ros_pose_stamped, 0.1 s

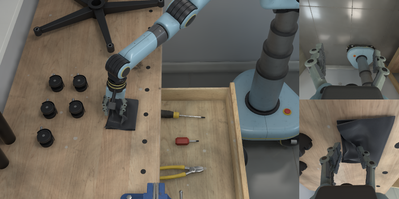R 522 -733 187, 10 -18 -98, 5 98 -17, 41. L 615 241 204, -1 0 -100, 0 -100 0, 104. Camera 1361 -504 1362, -60 -7 -80, -3 100 -6
right_pose: {position: {x: 0.5224, y: -0.7331, z: 0.1868}, orientation: {x: 0.019, y: 0.995, z: -0.088, w: 0.050}}
right_gripper: {position: 0.0406}
left_pose: {position: {x: 0.6151, y: 0.2411, z: 0.2036}, orientation: {x: 1.000, y: 0.000, z: -0.007, w: 0.000}}
left_gripper: {position: 0.1040}

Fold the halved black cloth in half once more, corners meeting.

right_pose: {position: {x: 0.5236, y: -0.7321, z: 0.2041}, orientation: {x: 0.018, y: 0.995, z: -0.085, w: 0.044}}
right_gripper: {position: 0.0444}
left_pose: {position: {x: 0.6153, y: 0.2411, z: 0.2036}, orientation: {x: 1.000, y: 0.000, z: -0.007, w: 0.000}}
